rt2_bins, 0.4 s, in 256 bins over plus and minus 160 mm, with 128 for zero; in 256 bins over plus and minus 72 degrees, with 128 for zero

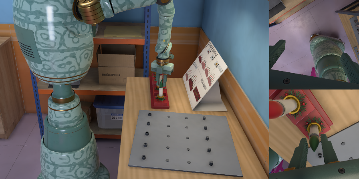R 372 -387 137, 0 0 -100, 32 -95 1, 27. L 398 262 271, 1 0 -100, 0 -100 0, 110. Base. Camera -768 -1257 849, 65 60 -47, 69 -72 1

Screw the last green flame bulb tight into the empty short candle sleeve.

0 128 128 128 128 128 130 223 128 128 128 128 128 128 0 128 128 128
